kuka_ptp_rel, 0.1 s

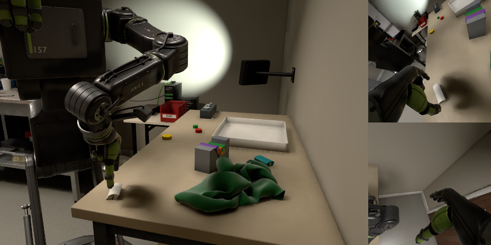R joints 88 23 -58 100 -124 108 -119, 521 -72 384, 0 0 -100, 100 0 0, 96, tips 15 -12 123, 21 106 124, 4 106 125, -13 107 122, -28 104 102. L joints 74 9 -99 70 102 -103 -141, 399 64 56, 0 1 -100, 91 -40 -1, 49, tips 15 -3 125, 15 -90 126, 6 -44 74, -10 -40 66, -22 -39 60. Torso joints 468. Base. Camera 1008 -81 346, -84 47 -26, 49 87 0

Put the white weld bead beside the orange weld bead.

L: PTP_REL {A1 -0.90, A2 -0.39, A3 -0.32, A4 -1.22, A5 -0.76, A6 0.58, A7 -0.83}
L: GRIP(48.8)
